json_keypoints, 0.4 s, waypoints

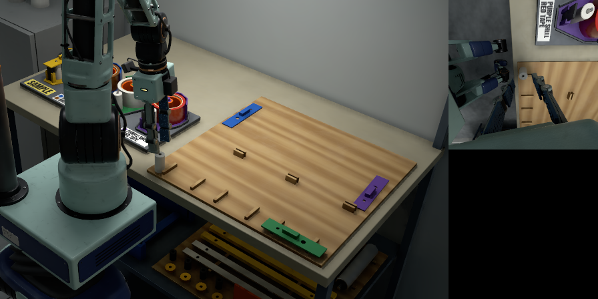R 311 83 102, 1 -10 -99, 97 26 -1, 46. Base. Camera -630 -768 954, 67 47 -57, 61 -79 7
{"arm": {"points": [309.8, 95.1, 221.5, 279.6, 74.3, 102.6, 343.4, 91.4, 101.7]}, "base": [0.0, 0.0, 0.000]}

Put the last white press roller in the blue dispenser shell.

{"arm": {"points": [309.1, 95.2, 177.1, 278.8, 74.4, 58.1, 342.7, 91.5, 57.3]}, "base": [0.2, 0.1, 0.000]}
